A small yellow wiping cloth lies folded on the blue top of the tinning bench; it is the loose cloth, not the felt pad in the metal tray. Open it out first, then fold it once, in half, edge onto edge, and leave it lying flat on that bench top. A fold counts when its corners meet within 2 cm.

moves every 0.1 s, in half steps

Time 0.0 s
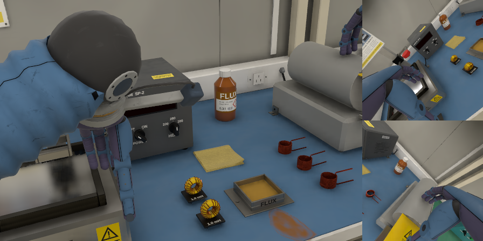C525 R602560449500600500465500594116t515473639i523611642m506611642r489611637e710561380 L474576359500600500535500406116t515527639i523389642m506389642r490388637e393568263

R500496497 L500496497
R487498497500498500500t500503501i500496500m500496500r500496500 L500496497
R465500495500496500500t500506502i500493500m500493500r500493500
R440504494500494500500t500509502i500490500m500490500r500490500
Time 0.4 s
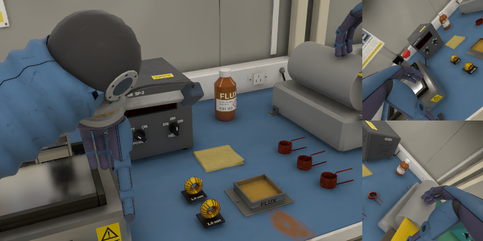C525 R597561449500600500464500593113t515478640i523605642m506605642r489606637e708562381 L474575359500600500535500406116t515527639i523389642m506389642r490388637e393568262

R420506493500490500500t500510501i500490500m500490500r500490500
R410508493500488500500t500509503i500490500m500489500r500489500
R407510490502488501500t500509501i500490500m500489500r500489500
R408514491502488501500t500511500i500489500m500489500r500489500
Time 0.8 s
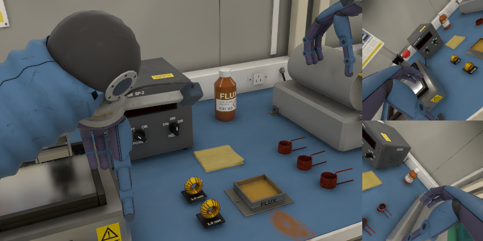C525 R580563448500600500457500590090t515488643i523593642m506593642r490594637e695563389 L473576359500600500534500406116t515527639i523389642m506389642r490388637e393568263

R410518490502488501500t500512500i500489500m500489500r500490500
R412528489500486500500t500505500i500489500m500489500r500490500
R417538488500484500500t500504500i500489500m500489500r500489500
R422542487502482501500i500489500m500490500r500489500
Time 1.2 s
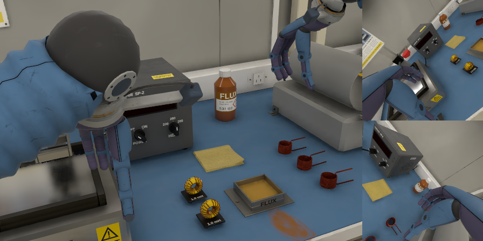C525 R558571446500600500446500584066t515497643i523577642m506577642r490578637e682566395 L473576359500600500535500406116t515527639i523389642m506389642r490388637e393568263

R431540486502484501500t500506499i500495500m500495500r500495500
R444532489500486500500t500506501i500497500m500496500r500496500
R458524491500490500500t500507501i500499500
R474514494t500504500m500499500
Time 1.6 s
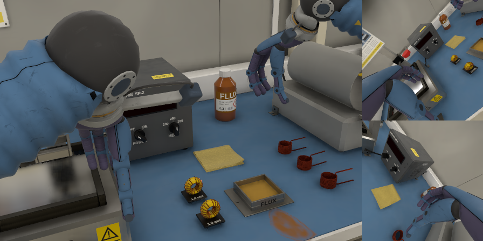C525 R547578444501600500439500579052t515505644i523572642m506572642r490573637e673570397 L473576359500600500535500406116t515527639i523389642m506389642r490388637e393568262

R493504496502498501500t500504500
Rt500501500
Rt500505501i500496499m500498499
Rt499502500i500499500m501500500
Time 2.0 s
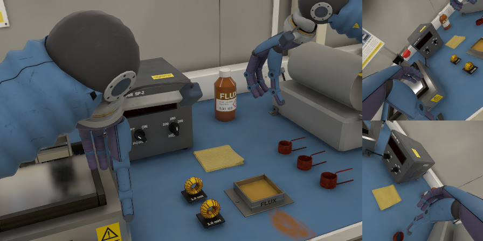C525 R546578444500600500438500579049t515508644i523571642m506572642r490572637e672570397 L473575359500600500535500406116t515527639i523389642m506389642r490388637e393568262

Rt499503501i500499500m500499500
Rt500501500i500502501m500501501
R504494498
Ri500501500
hold
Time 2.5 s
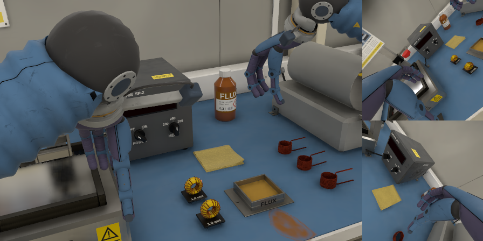C525 R546578444500600500438500579046t515511644i523572643m506572642r490572637e673570397 L473576359500600500535500406116t515527639i523389642m506389642r490388637e393568262

hold
hold
R501496498e504482501
Re514456502
Re517440501
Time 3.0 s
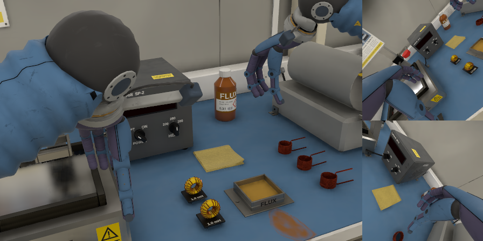C525 R546578444500600501438500579046t515511644i523572642m506572643r490572637e674565397 L473576359500600500535500406116t515527639i523389642m506389642r490388637e393568263

Re516442500
Re514444499
Re513444497
Re511442496
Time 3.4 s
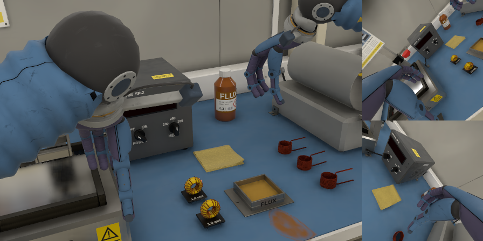C525 R546578444500600500438500579046t515511644i523572642m506572643r490572637e678552397 L473576359500600500535500406116t515527639i523389642m506389642r490388637e393568263

Re509440495
Re504444495
Re505444494
Re499446494
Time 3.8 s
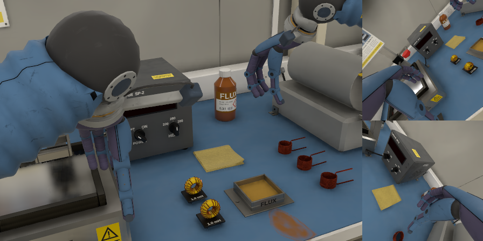C525 R546578444500600500438500579046t515511644i523572642m506572643r490572637e681539395 L473576359500600500535500406116t515527639i523389642m506389642r490388637e393568262

Re501446493
Re496442492 Le500502500
Re494446492
Re492444491
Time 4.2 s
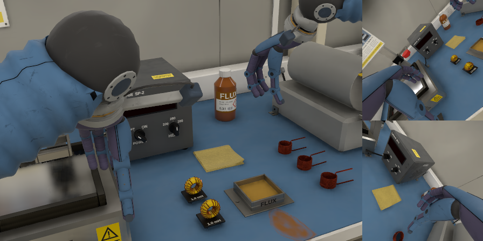C525 R546578444500600500438500579046t515511644i523572642m506572643r490572637e681526393 L473576359500600500535500406116t515527639i523389642m506389642r490388637e393568262

R503496500
hold
hold
hold
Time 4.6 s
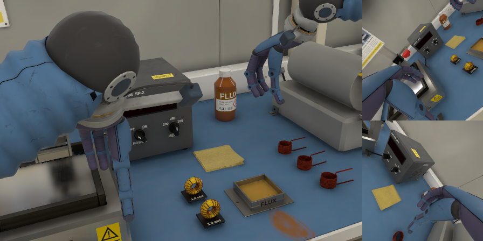C525 R546578444500600500438500579046t515511644i523572642m506572643r490572637e681522392 L473576359500600500535500406116t515527639i523389642m506389642r490388637e393568262

hold
R484510494500496500500
R465524489500492500500e464508515
R445536485500488500500e449514520
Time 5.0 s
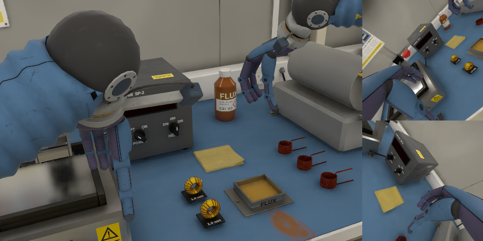C525 R541582443500600500435500576046t515511644i523572642m506572643r490572637e678522393 L473575359500600500535500406116t515527639i523389642m506389642r490388637e393568262

R433542483500484500500e440518523
R428550484500482500500
R428550484500484500500
R433550486500486500500
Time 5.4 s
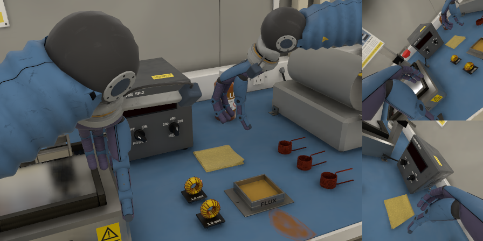C525 R525593440501600500426501568046t515511644i523572642m506572643r490572637e665527398 L473576359500600500535500406116t515527639i523389642m506389642r490388637e393568263

R446552489498488499500
R461544494497490497500
R474530497497494497500
R488514498
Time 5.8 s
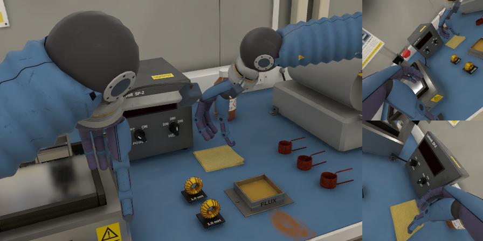C525 R517601439503600498422504563046t515511644i523572642m506572643r490572637e655532401 L473576359500600500535500406116t515527639i523389642m506389642r490388637e393568263

R498502499
hold
hold
R503518500
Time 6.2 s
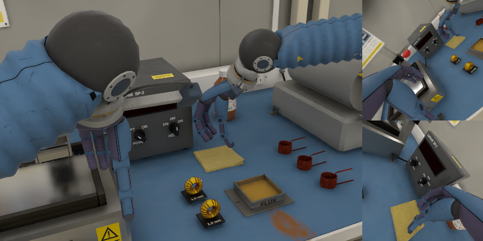C525 R517602439503600498422503563046t515511644i523572642m506572643r490572637e655532401 L473575359500600500535500406116t515527639i523389642m506389642r490388637e393568263

R501538498
R501544498e492522504
R501536498
R500522497502502501500
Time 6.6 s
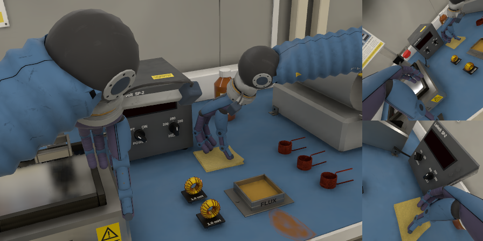C525 R517611439503600498423503563046t515511644i523572642m506572643r490572637e654535402 L473575359500600500535500406116t515527639i523389642m506389642r490388637e393567262

R499520494500508500500
R496504492500518500500
R496504486500526500500m500501500
R496504483500532500500
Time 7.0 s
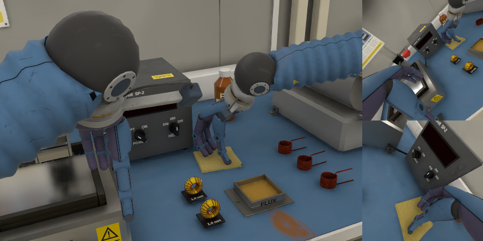C525 R515612437502600498433503574046t515510644i523571642m506572642r490572637e652536402 L473576359500600500535500406116t515527639i523389642m506389642r490388637e393568262

R496504483500532500500i500502501
R496504483500532500500
R496504486500530500500
R498504490500518500500
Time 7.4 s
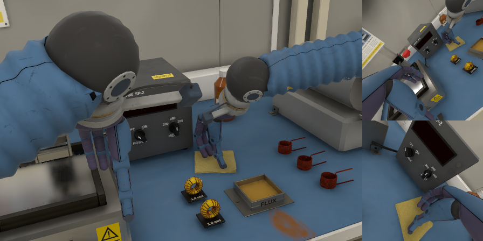C525 R514612435501600498450502587047t515510644i523572642m506572642r490572637e647535402 L473576359500600500535500406116t515527639i523389642m506389642r490388637e393568262

Ri501501500
hold
hold
R509486492498498499500t500504500i500497500m500497500r500496500
R517470486498492499500t500505500i500496500m500495500r500495500
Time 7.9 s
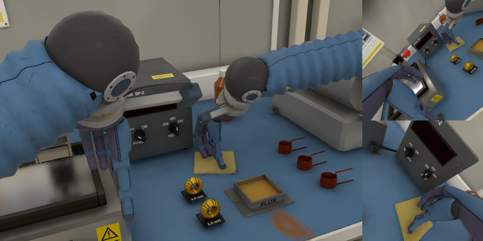C525 R514612434502600497451503587045t515511644i523571642m506572642r490571637e647534402 L473576359500600500535500406116t515527639i523389642m506389642r490388637e393568262

R530466473498484499500t500505500i500495500r500495500e534480494
R542472462497478497500t500505501m500499500r500496500
R541482464497478497500t501517501i499491498m500496499r500495500
R532486474498482499500t500501500i499500500m500500501r500501500
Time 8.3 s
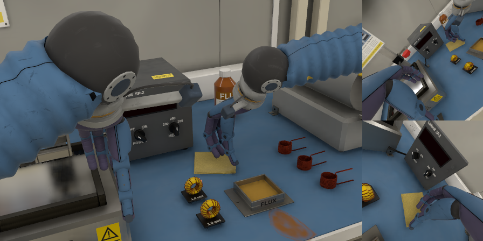C525 R521607427504600496439505579030t515521645i523565642m506567642r490565637e656530401 L473575359500600500535500406116t515527639i523389642m506389642r490388637e393568263

R518494484t500496499i500501500m500499500r500502500
Ri501504501
hold
hold
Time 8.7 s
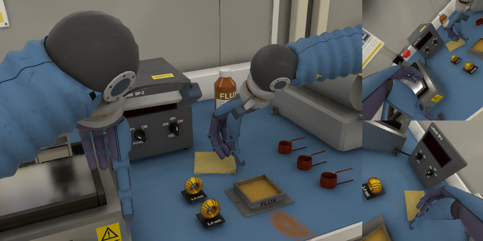C525 R523606425504600496436506577033t515518644i523566642m506566642r490567637e659530400 L473576359500600500535500406116t515527639i523389642m506389642r490388637e393568263

hold
Rt500499500 Lt513489504i501491497m500496500r500499500
Lt553456500i501480493m500483499r499491499
Lt572418481i503463480m499461492r497473493
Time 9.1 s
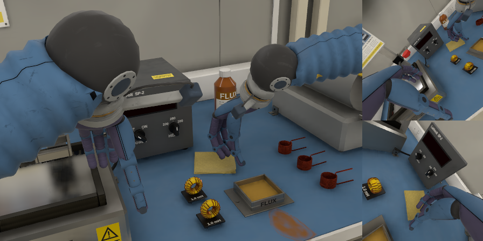C525 R523606425504600496436506577034t515517644i523566642m506566642r490567637e659530400 L473576359500600500535500406110t553501643i524374637m506377642r489382637e393568263

Lt550392455i502468480m498452482r494464487
R501496498 Lt499398446i502479484m498461479r494469484
Lt473435463i501488489m499480485r496481486
Lt481476487i501491491m500495495r498489490
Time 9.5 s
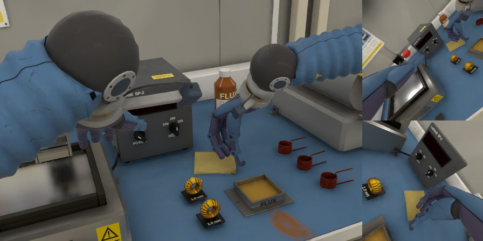C525 R523606425504600496436506577034t515517644i523566642m506566642r490567637e659530400 L473576359500600500535500406033t571385585i527343616m504330620r483344619e393568263

Lt491498503i501500500m500510508r499496497
Lt494509513i502513513m500564528r501533520
Lt484515518i502532525m501623500r506602516
Lt474520516i502534523m501619445r509626464
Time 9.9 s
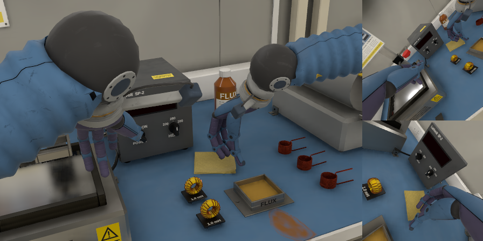C525 R523606425504600496436506577034t515517644i523566642m506566642r490567637e659530400 L473576359500600500535500406000t558396601i529364633m505433639r486417640e393568263

Lt474517509i501523513m501569426r507585427
Lt484510503i500512505r503526433
Lt494505502m500501486
Lt497502501i500502501m500499492
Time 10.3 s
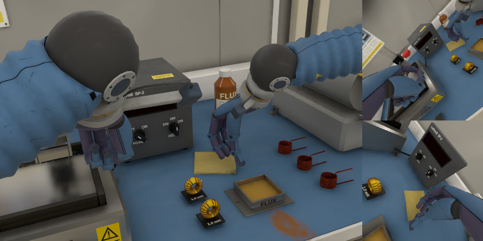C525 R523606425504600496436506577034t515517644i523566642m506566642r490567637e659530400 L473576359500600500535500406000t537410608i529382642m505471573r491471563e393568263

L504496501500502500500m500498494r500500498
L516498516502508501500t499500499
L530502533502518501500t500500499
L541504547503526500500
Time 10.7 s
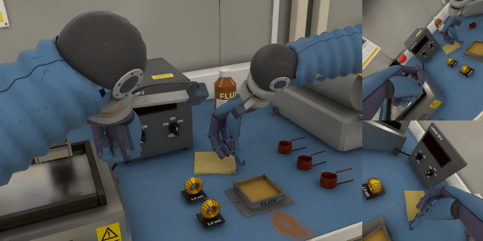C525 R523606425504600496436506577034t515517644i523566642m506566642r490567637e659530400 L476576363500600500528500404000t535410607i529382642m506469568r491471562e394569267

L546504554503530500500
L549504557504530501500
L549506557504532501500
L541516563504532501500e521520544
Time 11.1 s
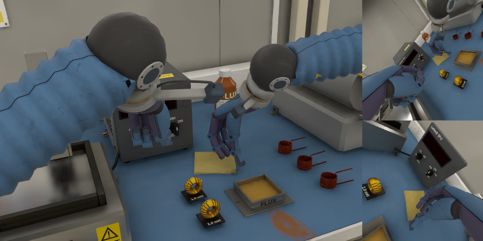C525 R523606425504600496436506577034t515517644i523566642m506566642r490567637e659530400 L486578375500600502505503400000t535410607i529382642m506469568r491471562e399573278

L529526568503530500500
L516538571504528498500
L508550572504526498500
L499550572506524499500
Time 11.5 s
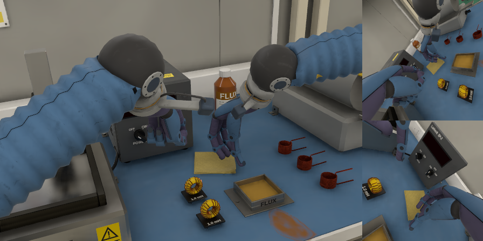C525 R523606425504600496436506577034t515517644i523566642m506566642r490567637e659530400 L490588393501600504482505402000t535410607i529382642m506469568r491471562e403579285

R501498498500498500500 L501550571506522499500
R501512498500496500500 L501552561503518500500
R500526500500494500500 L503554547503514500500
R500526500 L503546531e511524509
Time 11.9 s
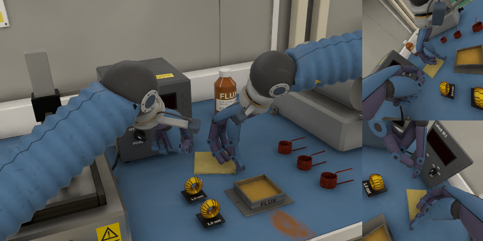C525 R523610426505600496434506575034t515517644i523566642m506566642r490567637e658532400 L490600405502600506470506405000t535410607i529382642m506469568r491471562e407585289

R501518498499498502500 L503534518e506516505
L502516507
R501498498500498500500
hold
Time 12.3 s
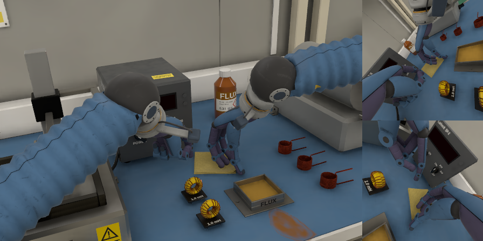C525 R523612425504600495433506574034t515517644i523566642m506566642r490567637e659534401 L490603407502600507470507405000t535410607i529382642m506469568r491471562e408587289

Ri499500501
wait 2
L504494498
hold
L503494497
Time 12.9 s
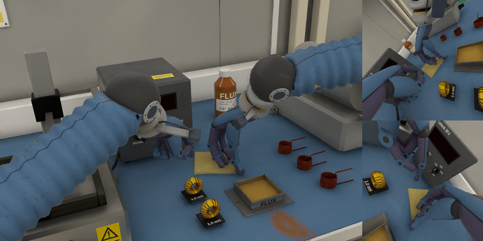C525 R523612425504600495433506574034t515517644i522565642m506566642r490567637e658534401 L491603407502600507470507405000t535410607i529382642m506469568r491471562e408587290

Ri501501500
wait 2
Rt500503500i500497500m500498500r500497500
R500498500t500505500i500495500m500496500r500495500
R499498502t500505500r500495500
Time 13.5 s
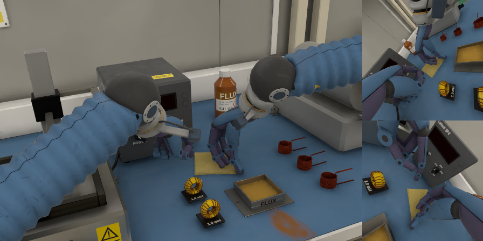C525 R523612426504600495433506574029t515520644i523563642m506564642r490564637e658534401 L491603406502600507470507405000t535410607i529382642m506469568r491471562e408587289

R497498503t500505500i500496500m500496500r500495500
R499498502t500505500i500496501m500496501r500495500
R499498502t500505500i500496501m500496501r500495500
R499498502t500505499i500496500m500496500r500495500
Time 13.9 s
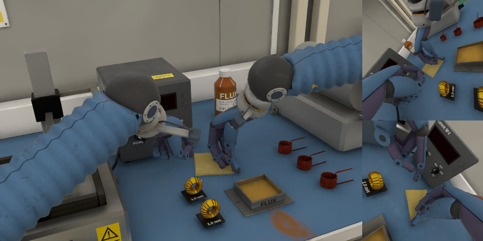C525 R522612426504600495433506574017t515526644i523557642m506559642r490558638e658534401 L491603406502600507470507405000t535410607i529382642m506469568r491471562e408587289

R499498502t500504500i500494500m500495500r500495500
R499498502t500505500i500495500m500495500r500495500
R500498503t500505499i500495500m500495500r500495500
R500498503i500495500m500495500r500495500
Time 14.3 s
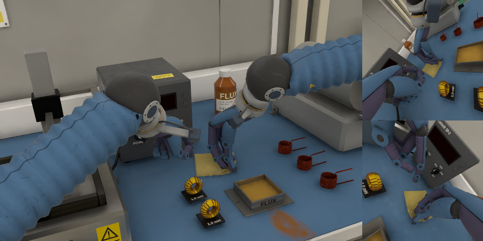C525 R521612427504600495433506574006t515531644i523550642m506552642r490551638e657534401 L491603406502600507470507405000t535410607i529382642m506469568r491471562e408587289

R499498502t500504499i500495500m500495500r500495500
R499498502t500505499i500495500m500495500r500495500
Ri500494500m500495500r500495500
Rt500501500i500494500m500494500r500495500
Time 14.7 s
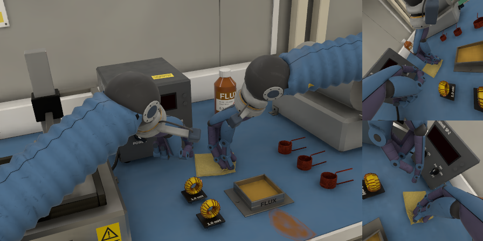C525 R521612428504600495433506574000t515535643i524546643m506547643r490545638e656534401 L491603406502600507470507405000t535410607i529382642m506469568r491471562e408587289

Ri499499499m500494499
Rt501508499i498495497m500498498
Rt501515498i497493496m500498497
Rt502520497i497490495m500497497
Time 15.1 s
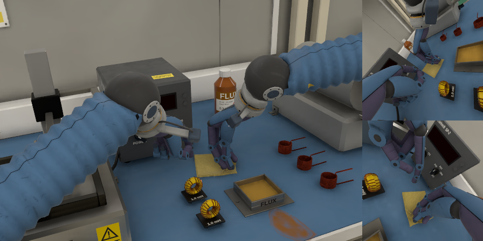C525 R521612428504600495433506574000t514536643i523545643m506545642r490542638e656534401 L491603406502600507470507405000t535410607i529382642m506469568r491471562e408587289

hold
R503494500502502501500t502518498
R503478505505506504500
R504460514508512506500
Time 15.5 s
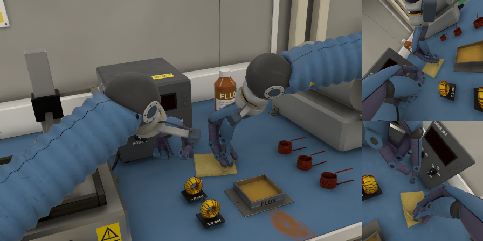C525 R521610429503600497435504576000t514538643i524545643m506545642r490542638e657534401 L491603407502600507470507405000t535410607i529382642m506469568r491471562e408587289

R505450522506516505500
R504452527505518504500m499495498
R503460528503518503500
R502470523502514501500
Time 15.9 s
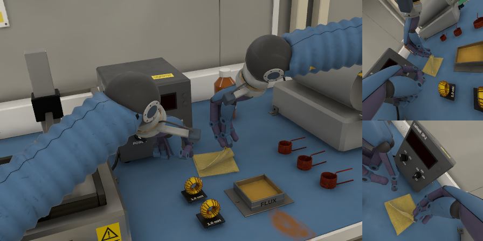C525 R521601435500600500445500584000t514538643i524545643m506545642r490542638e657530400 L491603406502600507470507405000t535410607i529382642m506469568r491471562e408587289

R501482511
R502492501500502500500
hold
hold
R510486506500506500500e496490499 L508512496500502500500
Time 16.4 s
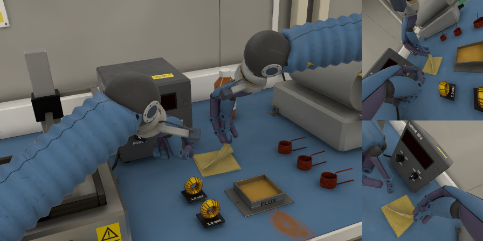C525 R521600436500600500447500585000t514538643i524545643m506545642r490542638e657529400 L491603406502600507470507405000t535410607i529382642m506469568r491471562e408587289

R518476515500512500500e500488497 L514528493500504500500
R521472525500516500500 L516532490500506500500
R520476532500516500500 L514524493
R516482531500514500500 L509514495500502500500
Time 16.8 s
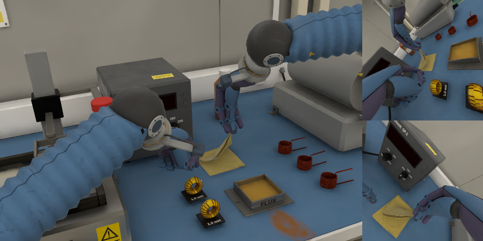C525 R525595441500600500456500590000t514538643i524545643m506545642r490542638e658526399 L493609405502600507467507406000t535410607i529382642m506469568r491471562e408590288

R511488525500510500500
R507492514501506498500 L501496498
R503496503
hold
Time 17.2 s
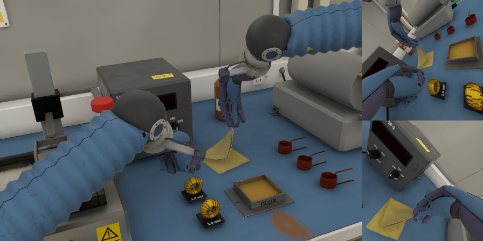C525 R526594445501600500461500592000t514538643i524545643m506545642r490542638e658525399 L494610405503600507466507406000t535410607i529382642m506469568r491471562e408591288

hold
L501496498
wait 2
R500496497
hold
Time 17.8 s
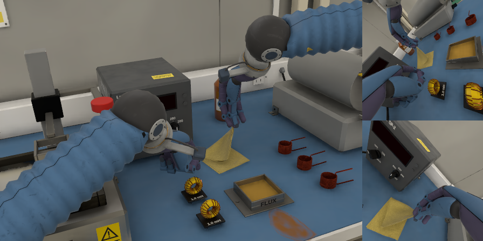C525 R526594444501600500460500592000t514538643i524545643m506545642r490542638e657525399 L493610405503600507466507406000t535410607i529382642m506469568r491471562e408591288

hold
hold
R483496496499502502500
R464496493499504502500
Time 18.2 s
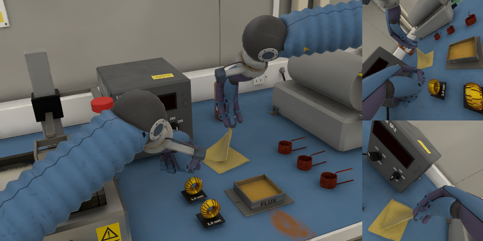C525 R523594444500600500461500592000t514538643i524545643m506545642r490542638e656526400 L494610405502600507466507406000t535410607i529382642m506469568r491471562e408591288

R457498493500506500500
R464498493
R480496493502502501500 L501496498
hold
